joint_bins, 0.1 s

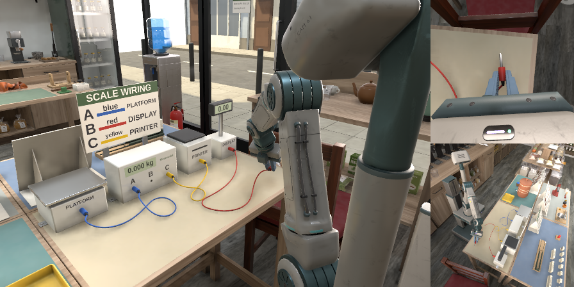R joints 21 16 -15 110 -27 34 60, 457 -355 56, 13 -48 -87, -96 -27 0, 14. Torso joints 334. Base. Camera -178 472 568, 70 -61 -38, -66 -75 0

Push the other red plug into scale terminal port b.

124 122 132 131 128 129 123 1 128 128 128 128
